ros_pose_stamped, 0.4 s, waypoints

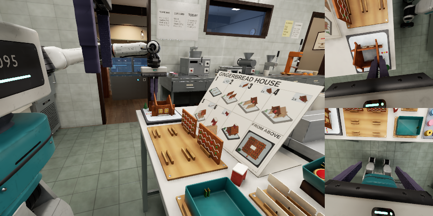R 303 36 1173, 0 0 -100, 0 -100 0, 128. L 463 468 972, 0 0 -100, -99 -13 0, 6. Camera 382 -320 1193, 15 93 -33, 99 -16 2
right_pose: {position: {x: 0.3028, y: 0.0355, z: 1.1727}, orientation: {x: -1.000, y: 0.000, z: 0.000, w: 0.000}}
right_gripper: {position: 0.1280}
left_pose: {position: {x: 0.4634, y: 0.4681, z: 0.9716}, orientation: {x: -0.750, y: 0.661, z: 0.000, w: 0.003}}
left_gripper: {position: 0.0058}

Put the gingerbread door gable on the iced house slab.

right_pose: {position: {x: 0.3027, y: 0.0356, z: 1.1727}, orientation: {x: -1.000, y: 0.000, z: 0.000, w: 0.000}}
left_pose: {position: {x: 0.4615, y: 0.4684, z: 0.9616}, orientation: {x: -0.750, y: 0.661, z: 0.000, w: -0.002}}
left_gripper: {position: 0.0053}
